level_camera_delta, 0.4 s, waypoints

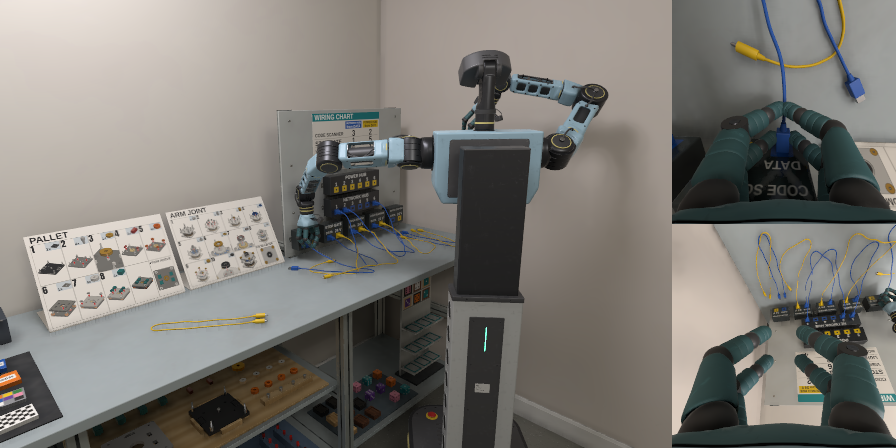R 537 97 1818, -32 81 49, -84 0 -55, 25, tips 19 -20 131, 19 20 131, -19 20 131, -19 -20 131. L -122 551 1782, 5 100 -5, -71 0 -71, 0, tips 19 4 130, 19 -5 132, -19 -14 130, -19 12 130. Base. Camera 626, -1 25 97, 100 2 0

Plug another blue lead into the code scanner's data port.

R500500500500500500501t500500500i500500500m500500500r500501500 L495499505501500501503t500512501i500492498m500499499r500503499 B500500500
